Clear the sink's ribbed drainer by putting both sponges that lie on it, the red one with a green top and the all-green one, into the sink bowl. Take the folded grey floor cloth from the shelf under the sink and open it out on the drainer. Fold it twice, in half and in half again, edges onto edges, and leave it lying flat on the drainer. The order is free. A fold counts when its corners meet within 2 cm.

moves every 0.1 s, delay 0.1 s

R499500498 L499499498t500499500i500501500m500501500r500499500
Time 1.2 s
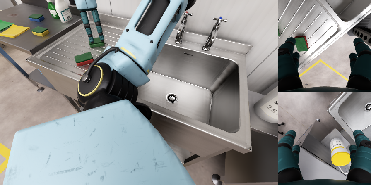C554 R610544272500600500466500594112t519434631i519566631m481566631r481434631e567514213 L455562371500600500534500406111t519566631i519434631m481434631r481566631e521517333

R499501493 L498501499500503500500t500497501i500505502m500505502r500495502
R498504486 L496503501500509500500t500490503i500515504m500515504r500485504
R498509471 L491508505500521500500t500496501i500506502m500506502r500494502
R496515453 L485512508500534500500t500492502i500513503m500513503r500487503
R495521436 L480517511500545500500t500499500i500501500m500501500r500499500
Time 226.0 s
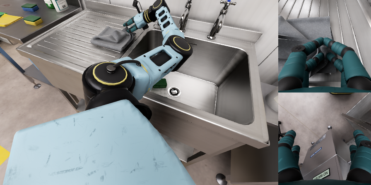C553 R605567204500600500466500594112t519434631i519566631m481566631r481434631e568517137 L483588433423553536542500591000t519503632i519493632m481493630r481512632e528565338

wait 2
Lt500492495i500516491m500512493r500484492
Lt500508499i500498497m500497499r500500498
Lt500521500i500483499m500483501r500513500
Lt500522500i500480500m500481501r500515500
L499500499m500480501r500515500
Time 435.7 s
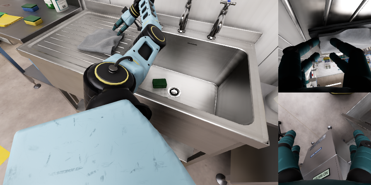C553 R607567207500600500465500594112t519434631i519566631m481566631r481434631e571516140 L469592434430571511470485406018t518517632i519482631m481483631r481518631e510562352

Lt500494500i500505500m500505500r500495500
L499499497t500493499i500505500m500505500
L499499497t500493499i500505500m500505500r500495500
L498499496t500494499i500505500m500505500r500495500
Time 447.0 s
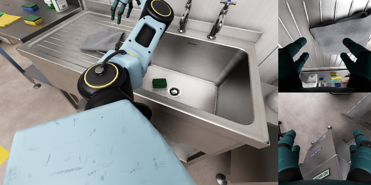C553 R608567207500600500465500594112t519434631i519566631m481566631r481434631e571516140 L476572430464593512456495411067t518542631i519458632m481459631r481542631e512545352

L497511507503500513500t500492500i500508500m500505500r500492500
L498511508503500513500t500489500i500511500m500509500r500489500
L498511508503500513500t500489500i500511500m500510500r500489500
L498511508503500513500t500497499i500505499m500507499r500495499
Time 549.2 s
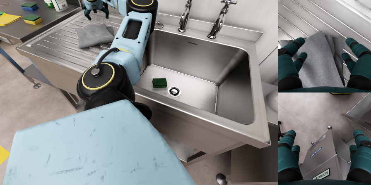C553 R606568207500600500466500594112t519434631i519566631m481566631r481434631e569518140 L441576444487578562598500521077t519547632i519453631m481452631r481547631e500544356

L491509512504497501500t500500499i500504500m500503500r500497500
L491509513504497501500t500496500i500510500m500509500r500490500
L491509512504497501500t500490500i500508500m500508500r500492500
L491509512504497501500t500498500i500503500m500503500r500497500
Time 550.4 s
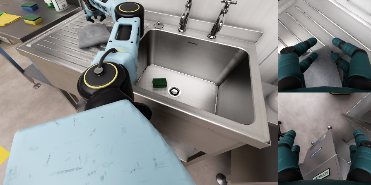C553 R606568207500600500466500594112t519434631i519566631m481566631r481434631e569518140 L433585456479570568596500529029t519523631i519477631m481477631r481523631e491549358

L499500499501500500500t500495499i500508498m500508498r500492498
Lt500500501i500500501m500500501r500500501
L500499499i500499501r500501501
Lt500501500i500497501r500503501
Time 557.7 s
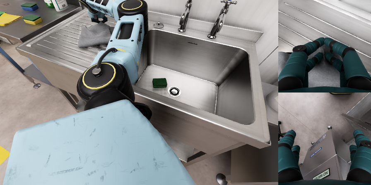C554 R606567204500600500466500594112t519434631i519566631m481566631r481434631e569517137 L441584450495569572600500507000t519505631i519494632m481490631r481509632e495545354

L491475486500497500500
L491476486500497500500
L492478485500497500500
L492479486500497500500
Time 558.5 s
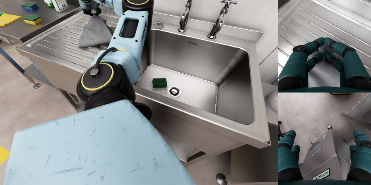C553 R606568207500600500466500594112t519434631i519566631m481566631r481434631e569518140 L435571445490569571599500513000t519505631i519494632m481490631r481509632e498542356

L494486488500498500500
L495489491
hold
hold
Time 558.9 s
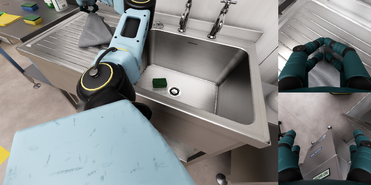C553 R606568207500600500466500594112t519434631i519566631m481566631r481434631e569518140 L434567442489569571599500515000t519505631i519494632m481490631r481509632e499541356

hold
hold
L500499497497500499500
L500499496493500499500
L500499495488500498500
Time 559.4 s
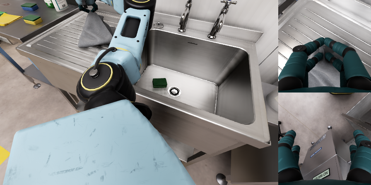C553 R606568207500600500466500594112t519434631i519566631m481566631r481434631e569518140 L434567441489571569599500516000t519505631i519494632m481490631r481509632e498540356

L500499495484500497500
L499499494484500497500
L499500494487500498500
L499500495491500499500
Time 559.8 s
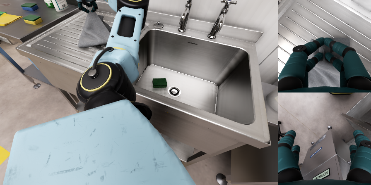C553 R606568207500600500466500594112t519434631i519566631m481566631r481434631e569518140 L434567439491582557599500516000t519505631i519494632m481490631r481509632e492540357

hold
hold
hold
hold
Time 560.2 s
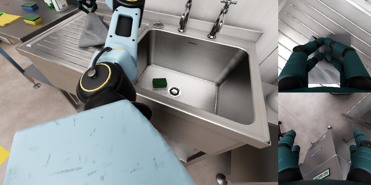C553 R606568207500600500466500594112t519434631i519566631m481566631r481434631e569518140 L434567439491584553599500516000t519505631i519494632m481490631r481509632e491540357

L500497497500500499500
L501496494499500499500
L502493490497500499500
L503490486496500499500
L504488483494500499500
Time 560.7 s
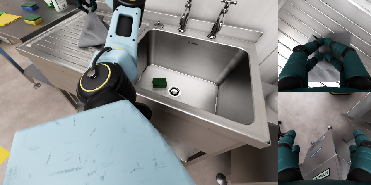C553 R606568207500600500466500594112t519434631i519566631m481566631r481434631e569518140 L435566437492585551599500516000t519505631i519494632m481490631r481509632e491539357

L504487481494500499500
L504487481493500499500
L504487482493500499500
L503489485
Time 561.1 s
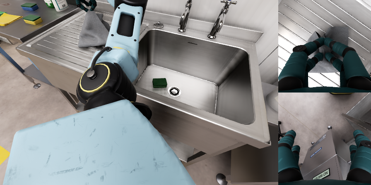C553 R606568207500600500466500594112t519434631i519566631m481566631r481434631e569518140 L436562431493589545599500516000t519505631i519494632m481490631r481509632e492537356

L502492488496500499500
hold
hold
hold
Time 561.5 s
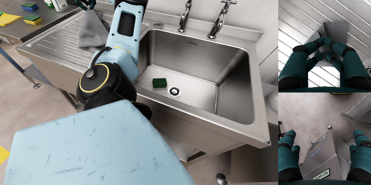C553 R606568207500600500466500594112t519434631i519566631m481566631r481434631e569518140 L437560429494590542599500516000t519505631i519494632m481490631r481509632e493536356

hold
hold
hold
L500499499
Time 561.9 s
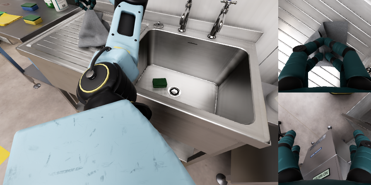C553 R606568207500600500466500594112t519434631i519566631m481566631r481434631e569518140 L437560428494590542599500516000t519505631i519494632m481490631r481509632e493536356

L499500501501500500500
L499502505503500500500
L497505510506500501500
L496509516508500501500
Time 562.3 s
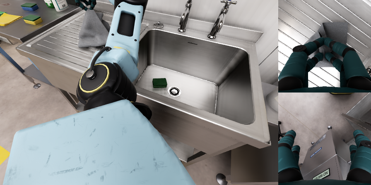C553 R606568207500600500466500594112t519434631i519566631m481566631r481434631e569518140 L437561430493589544599499516000t519505631i519494632m481490631r481509632e493537356

L495511520510500502500
L495513523512500502500
L495514524513500502500
L497515523513500502500
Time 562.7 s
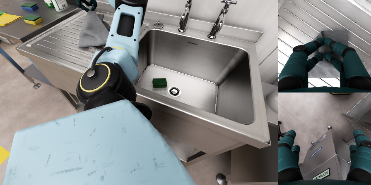C553 R606568207500600500466500594112t519434631i519566631m481566631r481434631e569518140 L435565438492584554599500516000t519505631i519494632m481490631r481509632e493539357

L500516520512500502500
L503517518510500502500
L506517515509499502500
L507517513509500502500
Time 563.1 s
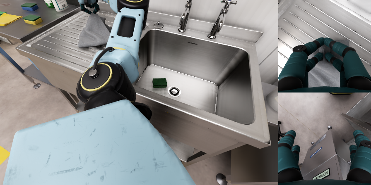C553 R606568207500600500466500594112t519434631i519566631m481566631r481434631e569518140 L436570444490577563599500515000t519505631i519494632m481490631r481509632e495541357

L508518512508500501500
L509518510508500501500
L510517509
L510516507504500501500
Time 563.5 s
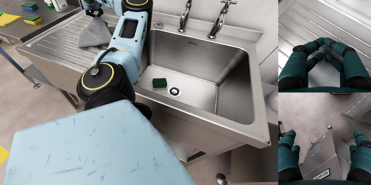C553 R606568207500600500466500594112t519434631i519566631m481566631r481434631e569518140 L439576448489571570599500515000t519505631i519494632m481490631r481509632e498543356

L510514506
L511514505501500500500
L511513504
L510512503
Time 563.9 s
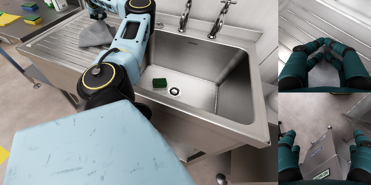C553 R606568207500600500466500594112t519434631i519566631m481566631r481434631e569518140 L442581451489570571599500516000t519505631i519494632m481490631r481509632e501545356

L508509503
L506506502
hold
hold
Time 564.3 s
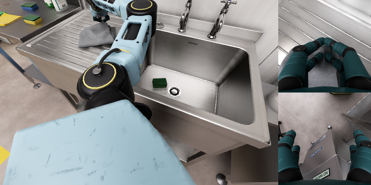C553 R606568207500600500466500594112t519434631i519566631m481566631r481434631e569518140 L444584452489570571599500516000t519505631i519494632m481490631r481509632e501546356

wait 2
L501499499
L504500499
L508500499
L511501499
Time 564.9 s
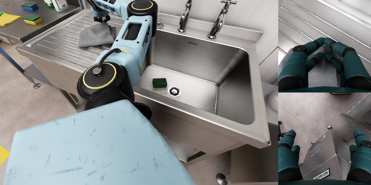C553 R606568207500600500466500594112t519434631i519566631m481566631r481434631e569518140 L446584452489570571599500516000t519505631i519494632m481490631r481509632e502546356

L513502499
L514504500
L509507500
L503510500
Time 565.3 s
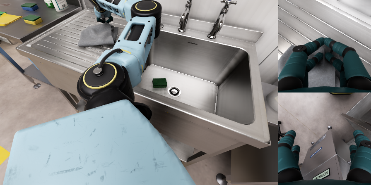C553 R606568207500600500466500594112t519434631i519566631m481566631r481434631e569518140 L450585452489570571599500516000t519505631i519494632m481490631r481509632e505547355

L498511500
L495511499
L494510499
L493509499
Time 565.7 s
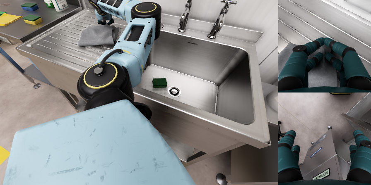C553 R606568207500600500466500594112t519434631i519566631m481566631r481434631e569518140 L449589452489570571599500515000t519505631i519494632m481490631r481509632e504548355

L494506499
L495504499
L497502499
hold
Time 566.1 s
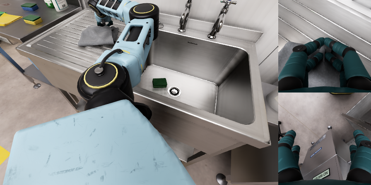C553 R606566204500600500466500594112t519434631i519566631m481566631r481434631e568516138 L448589450489570571599500515000t519505631i519494632m481490631r481509632e503547353

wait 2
Lt500489494i500519489m500517491r500481490
Lt500500498i500506495m500506496r500493496
Lt500512499i500490498m500494499r500507498
Lt500515500i500484499m500490500r500512499
Lm500489501r500513500
